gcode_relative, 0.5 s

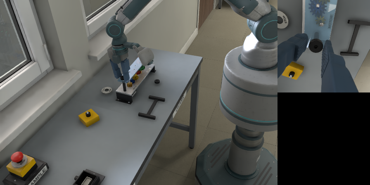R 460 416 131, -8 -1 -100, -98 -16 8, 33. Base. Camera -342 1108 858, 57 -55 -61, -73 -68 -8

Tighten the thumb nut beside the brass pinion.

G91 G1 X11.7 Y-11.4 Z0.4 A-0.1 B0.0 C62.8 S33.1
